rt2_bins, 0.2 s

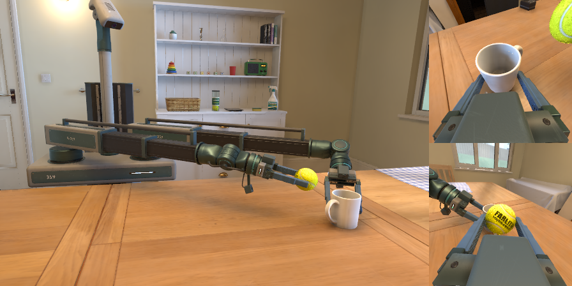R 652 636 134, 51 84 -19, 86 -52 0, 65. L 676 761 47, 73 -39 -56, -47 -88 1, 76. Camera 1405 195 411, -96 21 -20, 21 98 2

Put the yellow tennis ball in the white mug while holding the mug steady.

0 136 162 129 129 128 123 78 128 128 128 128 128 128 45
